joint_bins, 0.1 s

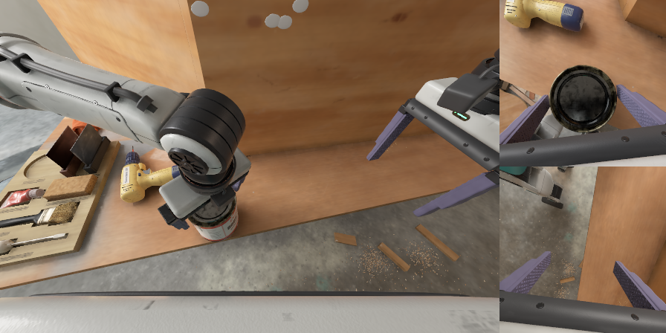R joints 102 69 -77 127 -72 108 -41, 330 -290 1093, 1 -3 -100, 98 21 0, 121. L joints 104 20 -94 129 93 -96 150, 318 88 1013, 20 18 -96, 67 -74 0, 128. Torso joints 402. Base. Head 0 51. Camera 146 0 1365, 62 0 -78, 0 -100 0

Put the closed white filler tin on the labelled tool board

128 128 128 128 128 128 128 240 126 129 125 128 123 130 128 255 128 128 128 128 128 128
